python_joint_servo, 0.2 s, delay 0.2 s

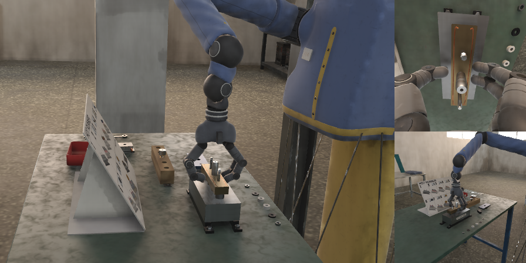R joints 108 -4 -114 99 -62 14 24, 627 231 91, -2 1 -100, -98 20 2, 47, tips 0 -36 159, 15 34 160, -15 34 160. Torso joints 725. Base. Camera 1184 1356 604, -39 -88 -29, -92 39 5
arm.servo_j([1.877, -0.069, -1.996, 1.730, -1.075, 0.248, 0.419])
arm.gripper.move(0.047)
arm.move_thumb(0.000, -0.036, 0.159)
arm.move_index(0.015, 0.034, 0.160)
arm.move_middle(-0.015, 0.034, 0.160)
torso.move(0.725)
base.move(0.000, 0.000, 0.000)

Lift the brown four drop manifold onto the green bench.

arm.servo_j([1.877, -0.069, -1.995, 1.731, -1.074, 0.247, 0.421])
arm.gripper.move(0.033)
arm.move_thumb(0.000, -0.027, 0.159)
arm.move_index(0.015, 0.027, 0.160)
arm.move_middle(-0.015, 0.026, 0.160)
